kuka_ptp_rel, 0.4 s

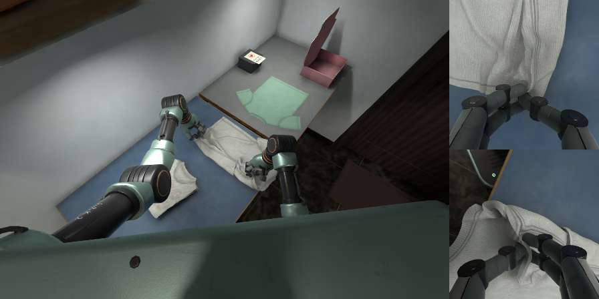R joints -6 -4 108 11 -101 -72, 386 -157 831, 1 26 -96, 28 92 26, 0, tips 0 -5 142, 12 6 145, -12 7 145. L joints 36 -12 50 5 -81 -40, 606 65 834, 6 -26 -96, -69 69 -23, 0, tips 0 2 141, 12 -6 145, -12 -5 144. Torso joints 796. Base. Camera 119 -8 1540, 49 -5 -87, -11 -99 0

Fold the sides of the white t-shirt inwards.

R: PTP_REL {A1 -0.51, A2 0.34, A3 0.65, A4 0.85, A5 0.03, A6 0.67}
L: PTP_REL {A1 -1.29, A2 0.14, A3 2.58, A4 -0.04, A5 -1.32, A6 -0.18}
